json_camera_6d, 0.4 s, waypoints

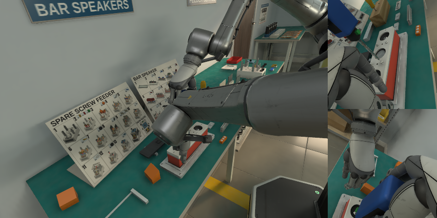R 77 -13 637, 12 87 47, -79 37 -49, 36, tips 14 24 134, 26 76 135, 6 77 135, -11 47 60. L 70 163 601, 11 86 49, -13 50 -85, 7, tips 16 -34 135, 17 -67 135, 7 -47 80, -11 -43 71. Base. Camera 565, -11 -87 -49
{"right": {"position": [0.077, -0.013, 0.637], "rotation": [0.601, 0.314, -0.735, -0.790, 0.375, -0.485], "gripper": 0.036, "thumb": [0.014, 0.024, 0.134], "index": [0.026, 0.076, 0.135], "middle": [0.006, 0.077, 0.135], "ring": [-0.011, 0.047, 0.060]}, "left": {"position": [0.070, 0.163, 0.601], "rotation": [0.985, -0.028, -0.171, -0.134, 0.504, -0.853], "gripper": 0.007, "thumb": [0.016, -0.034, 0.135], "index": [0.017, -0.067, 0.135], "middle": [0.007, -0.047, 0.080], "ring": [-0.011, -0.043, 0.071]}, "base": [0.000, 0.000, 0.000]}

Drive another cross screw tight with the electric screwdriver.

{"right": {"position": [0.077, -0.009, 0.635], "rotation": [0.601, 0.314, -0.735, -0.790, 0.372, -0.487], "gripper": 0.021, "thumb": [0.018, 0.064, 0.119], "index": [0.023, 0.056, 0.129], "middle": [0.006, 0.057, 0.127], "ring": [-0.011, 0.047, 0.060]}, "left": {"position": [0.070, 0.163, 0.601], "rotation": [0.985, -0.028, -0.171, -0.134, 0.504, -0.853], "gripper": 0.007, "thumb": [0.016, -0.034, 0.135], "index": [0.017, -0.067, 0.136], "middle": [0.007, -0.047, 0.080], "ring": [-0.011, -0.043, 0.071]}, "base": [0.000, 0.000, 0.000]}
